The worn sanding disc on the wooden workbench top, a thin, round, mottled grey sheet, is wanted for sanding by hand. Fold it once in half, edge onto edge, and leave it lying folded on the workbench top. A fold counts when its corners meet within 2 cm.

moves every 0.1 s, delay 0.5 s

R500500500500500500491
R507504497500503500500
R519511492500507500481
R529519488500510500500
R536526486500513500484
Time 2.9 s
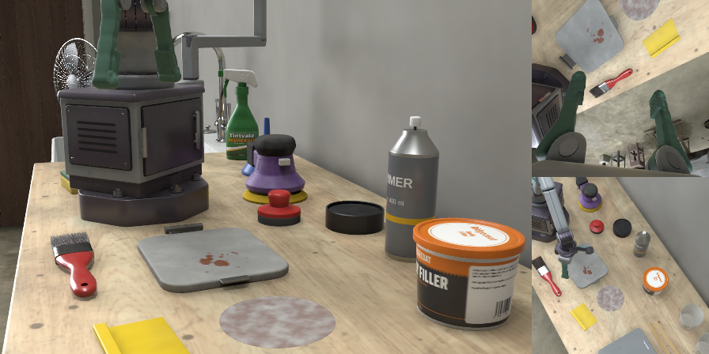C513 R462513427500600500455500410100

R539531485499515500500
R538534485499515499483
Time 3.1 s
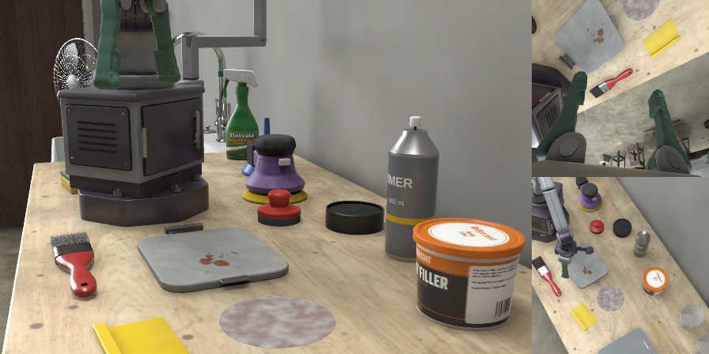C513 R462513427500600500455500411091

R534537486499515499500
R530540487500515499491
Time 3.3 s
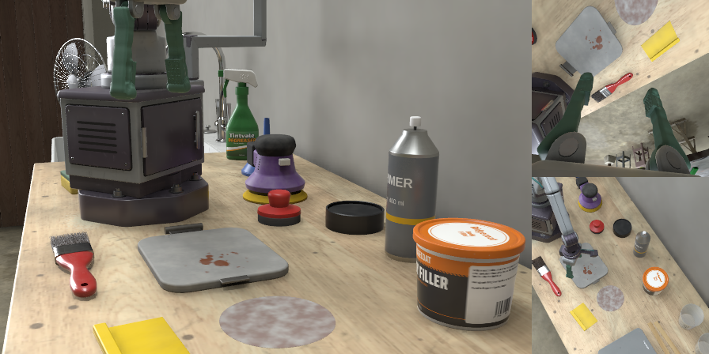C513 R467516425500600501449501414078

R525544489500515499500
R521547491499515499500
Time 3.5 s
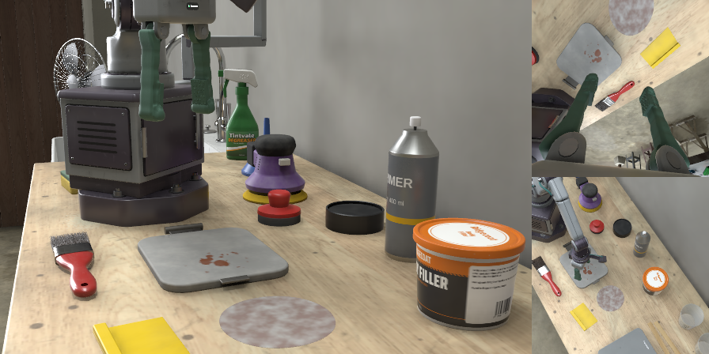C513 R476522421499600501441500420065

R515544494499514500500
R508539496499512500500
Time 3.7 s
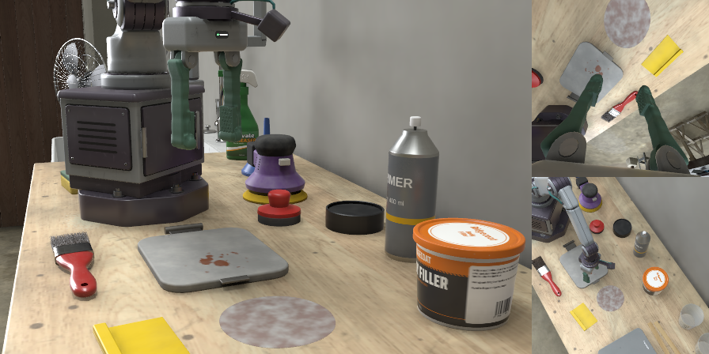C513 R483530418500600500432500427051

R503528498499508499500
R501516499499504499500
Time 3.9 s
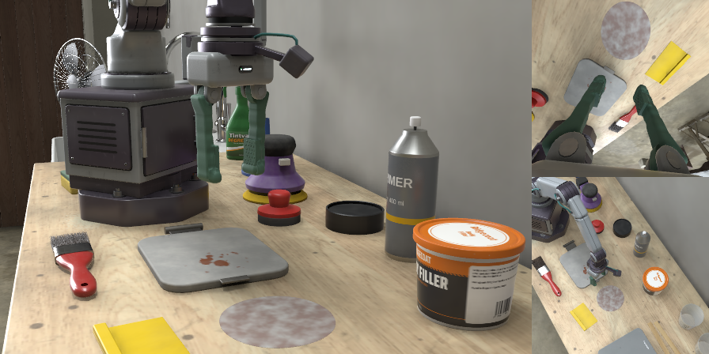C513 R490539416500600501424500435046

R500506500500502500500
R500502500
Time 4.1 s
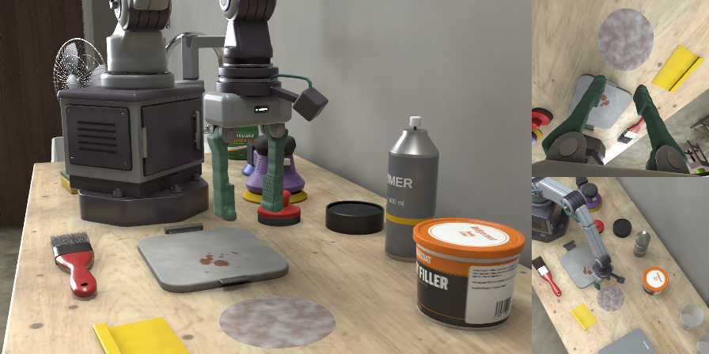C513 R494550414500600501417500444046

hold
hold
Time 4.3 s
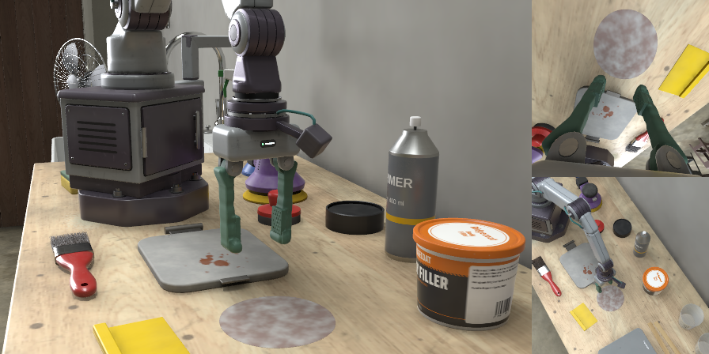C513 R495556414499600500414500450046

R500502500
R500514502
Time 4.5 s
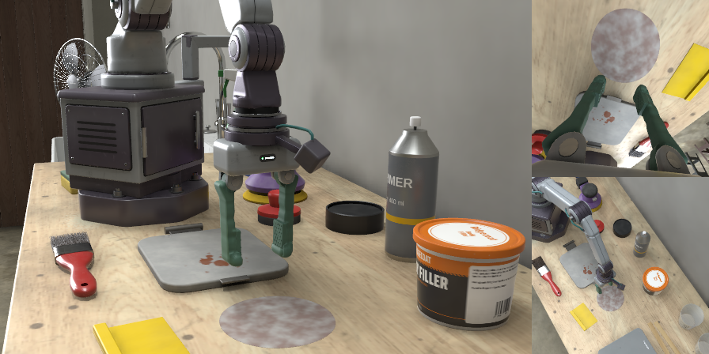C513 R495560414500600500412500453046

R499527503
R499528502
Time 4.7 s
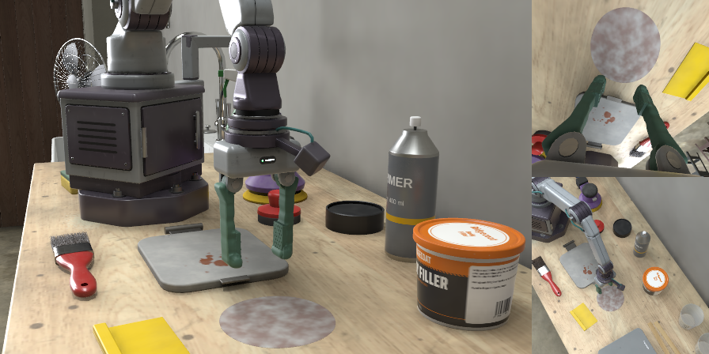C513 R495560414500600500412500453046

R500522501
R500516500
R500510500
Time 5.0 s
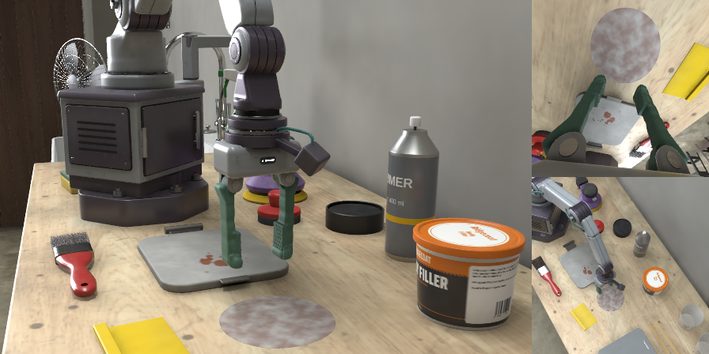C513 R495560414500600500412500453046

hold
hold
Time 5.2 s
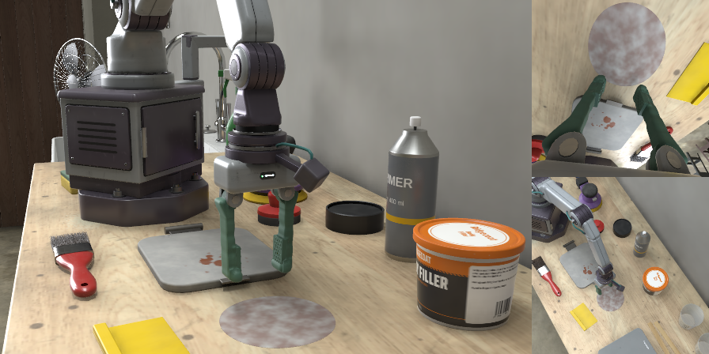C513 R495566414500600500412500453046

R500503500500500500494
hold
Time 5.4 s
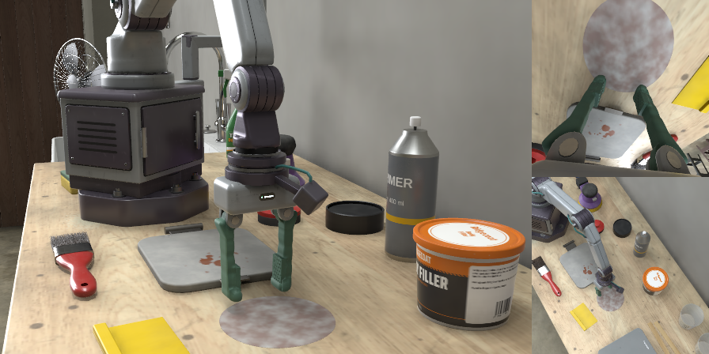C513 R495570414500600500412500453046

hold
hold
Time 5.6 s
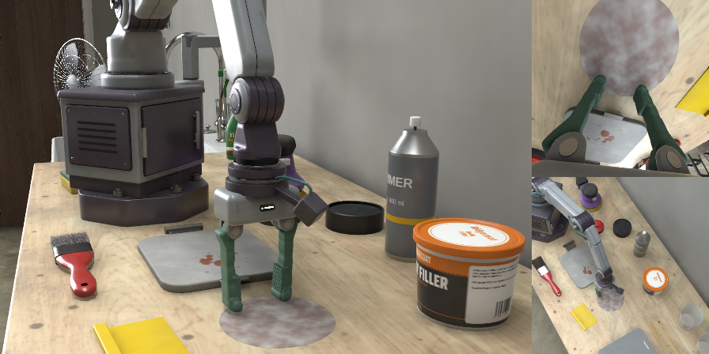C513 R495573414500600500412500453046

R499503501500500500492
hold
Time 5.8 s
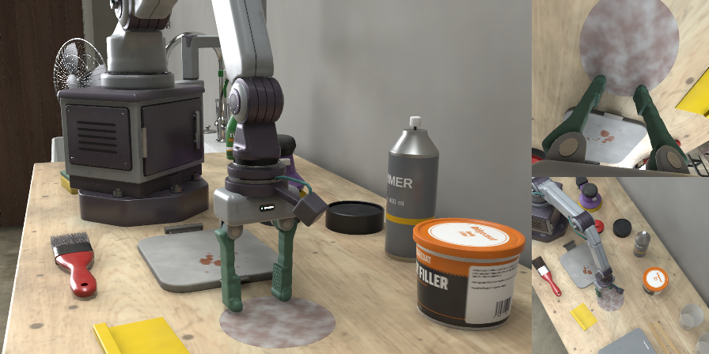C513 R495573414500600500412500453046

hold
hold
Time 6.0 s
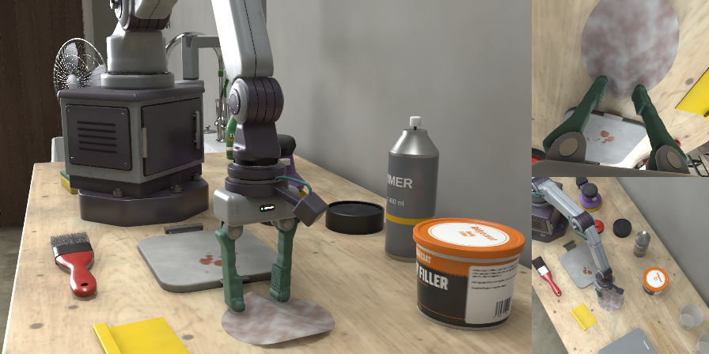C513 R495573414500600500412500453040

R500502501500500500493
hold
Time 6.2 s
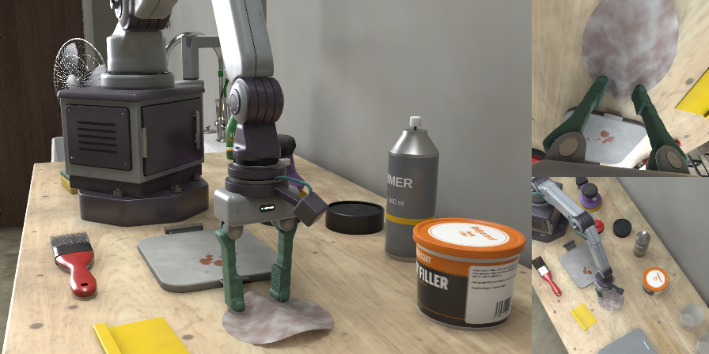C513 R495573414500600500412500453040

R499502501
hold
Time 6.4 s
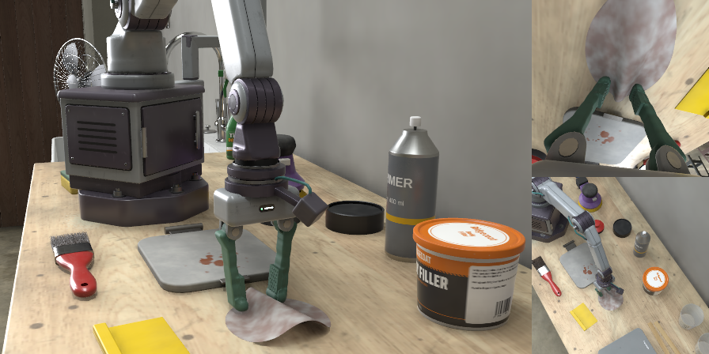C513 R495573414500600500412500453032

hold
hold
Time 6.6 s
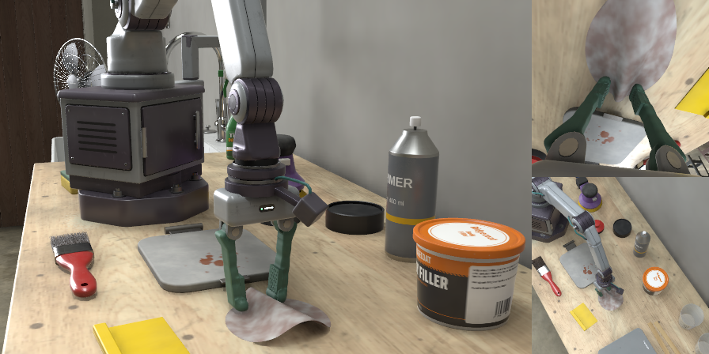C513 R495573414500600500412500453029

hold
hold
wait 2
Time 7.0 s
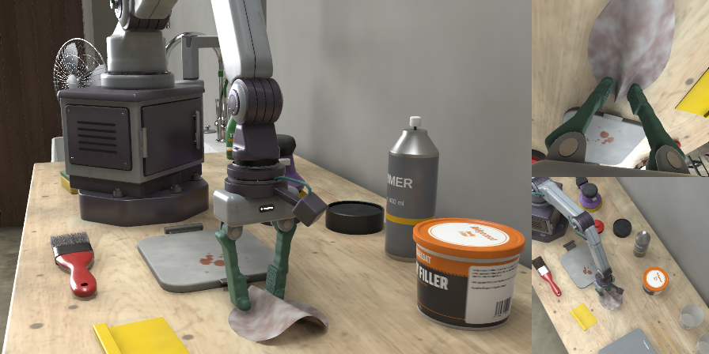C513 R495573414500600500412500453025

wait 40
R500502501500500500494
hold
hold
hold
hold
hold
hold
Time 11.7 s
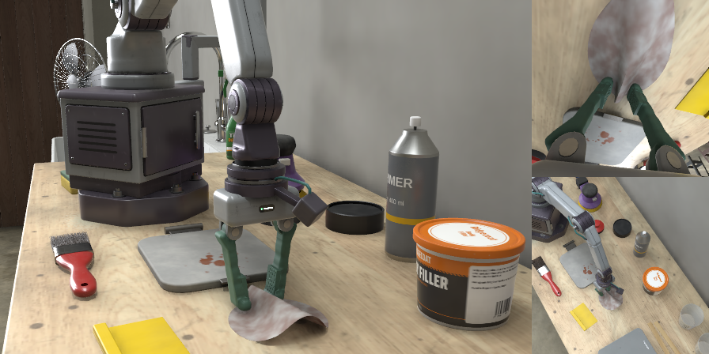C513 R495574414501600499412500453021

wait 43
R499501501501500501493
hold
R500500501500500500500
hold
R500500500
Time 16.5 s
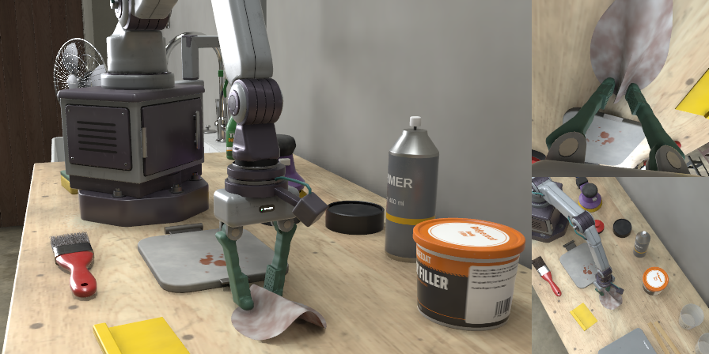C513 R495574414501600499412500453019

hold
hold
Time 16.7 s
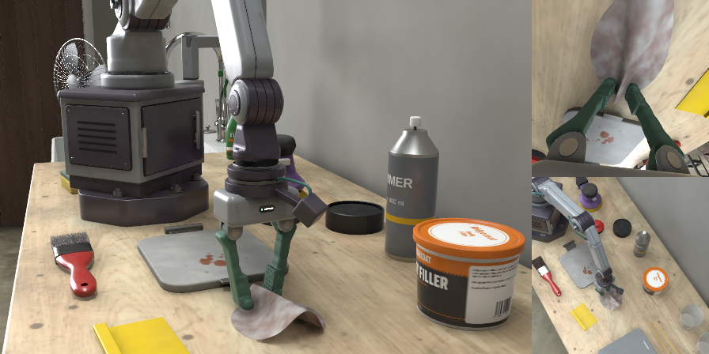C513 R495574414500600500412500453018

hold
hold
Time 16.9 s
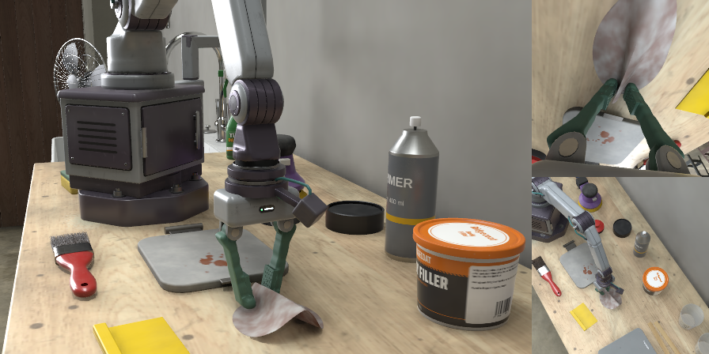C513 R495574414500600500412500453012

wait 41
R500500500500500500494
R500500500500500500494
R500500500500500500495
hold
hold
hold
